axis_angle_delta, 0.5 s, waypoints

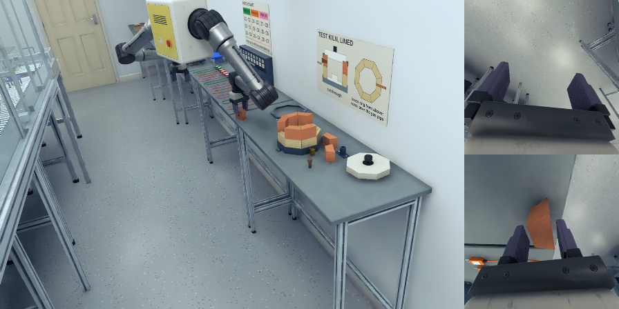R 216 -116 903, 0 0 -100, -100 1 0, 46. L 170 522 952, 0 0 -100, 50 -87 0, 94. Base. Camera -732 -1691 1636, 42 77 -48, 84 -53 -12

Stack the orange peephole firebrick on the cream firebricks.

right position: -0.1 0.0 -1.2; rotation: 0.74 -0.67 0.03 0.1; gripper: 3.8
left position: 0.0 0.0 0.0
base: 0.0 0.0 0.0
